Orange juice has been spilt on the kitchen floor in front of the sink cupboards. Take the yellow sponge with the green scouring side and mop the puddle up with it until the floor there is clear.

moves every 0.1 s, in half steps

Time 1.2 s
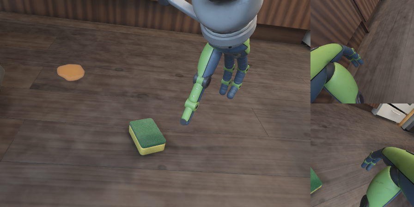C535 R534562341500600500567500574118t515472641i523610644m506610644e497416303 L467544484500600500432500426118t515527641i523390644m506390644e398409453

R500498500t500501500 L498498500
R491506509500504500500t500506502i500494500m500494500
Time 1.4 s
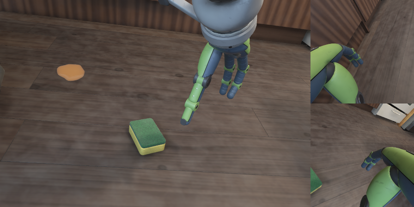C535 R534562341500600500567500574118t515473641i523610644m506610644e497416303 L467544484499600500432500426118t515527641i523390644m506390644e398409453

R477520525500510500500t500509502i500489500m500489500
R458540549500518500500t500509503i500497501m500499500 L500498500
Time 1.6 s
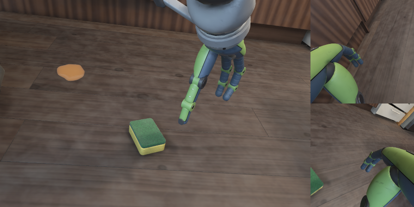C535 R532564343499600500570500572108t515480643i523602644m506603644e497416304 L467544484499600500432500426118t515527641i523390644m506390644e398409453

R440556574500526500500t500520503i499491501m500496500
R428570587500532498500t500502500i500500499m500499500
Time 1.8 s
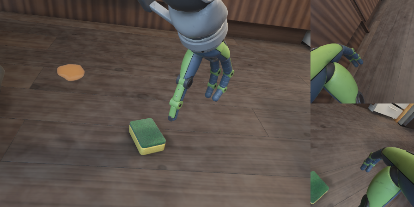C535 R527568349499600501574500567096t515490645i523599645m506603644e499419311 L467544484499600500432500426118t515527641i523390644m506390644e398409453

R419576594498534498500t500509502i500490500m500493500
R420584592498536498500t500491498i501501499m500498500
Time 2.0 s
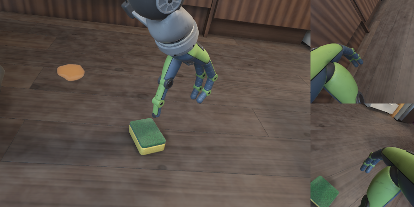C535 R521575356499600501580500559093t515490645i523596644m506600644e500424321 L467544484499600500432500426118t515527641i523390644m506390644e398409453

R426594587498536498500t500502500i500495500m500497500
R438598572498534498500t500493498i500503500m500500499
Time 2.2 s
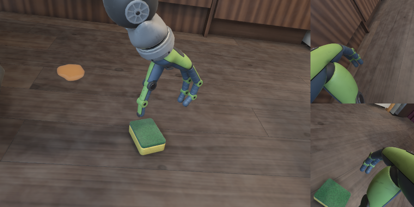C535 R515582363500600500586500551095t515488644i523596644m506599644e500431330 L467544484499600500432500426118t515527641i523390644m506390644e398409453

R452596552498530498500t500496498m500500499
R467574530498522498500m500501500
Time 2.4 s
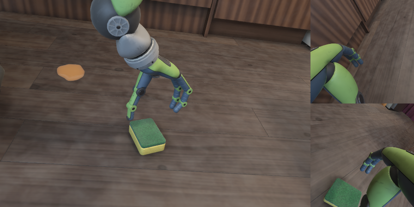C535 R512590367500600500590500544100t515484643i523598644m506599643e499440337 L467544484499600500432500426118t515527641i523390644m506390644e398409453

R482546514
Rt500499500
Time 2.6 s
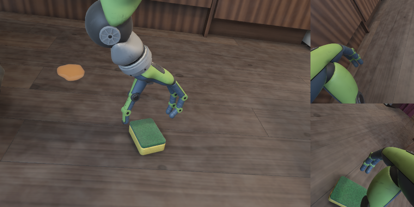C535 R510594368500600499591500541101t515483643i523599644m506600643e498445340 L467544484499600500432500426118t515527641i523390644m506390644e398409453

hold
hold
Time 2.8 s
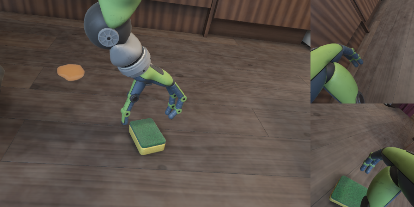C535 R510594368500600499591500540102t515483643i523599644m506600643e498446340 L467544484499600500432500426118t515527641i523390644m506390644e398409453

hold
hold
